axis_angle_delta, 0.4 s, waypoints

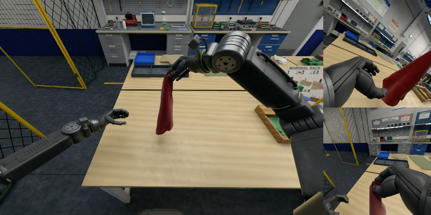R 518 -28 415, 0 70 -71, 100 0 0, 0, tips 12 38 102, 17 46 105, 3 47 104, -10 42 102, -23 44 92. L 494 172 208, 0 -98 -21, -100 0 0, 44, tips 12 -11 104, 17 -67 105, 3 -67 105, -11 -68 102, -23 -69 91. Base. Head 0 45. Camera 135 1 637, 71 0 -71, 0 -100 0

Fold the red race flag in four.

right position: 0.0 0.0 0.0; thumb: 0.1 0.5 -0.2; index: 0.0 -0.5 -0.1; middle: 0.0 -0.1 -0.1; ring: 0.0 0.0 0.0; little: 0.0 0.0 0.0
left gripper: 4.4; thumb: 0.0 0.0 0.0; index: 0.0 0.0 0.0; middle: 0.0 0.0 0.0; ring: 0.0 0.0 0.0; little: 0.0 0.0 0.0
base: 0.0 0.0 0.0
